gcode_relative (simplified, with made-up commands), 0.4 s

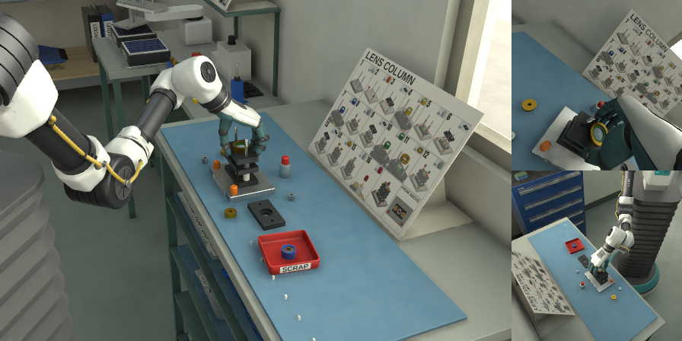R 565 -319 968, 0 0 -100, 65 -76 0, 45, tips 16 16 124, 21 76 126, 4 76 125, -12 76 122, -28 73 109. Base. Camera -526 -709 1593, 82 27 -51, 31 -95 1

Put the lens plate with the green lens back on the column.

G91 G1 X0.0 Y0.2 Z-1.0 A0.0 B0.0 C0.0 S51.7
M100 (thumb) -1.2 -25.7 4.3
M100 (index) 0.3 16.3 2.1
M100 (middle) 0.1 11.1 1.6
M100 (ring) 0.4 7.4 0.8
M100 (little) -0.1 4.3 0.0
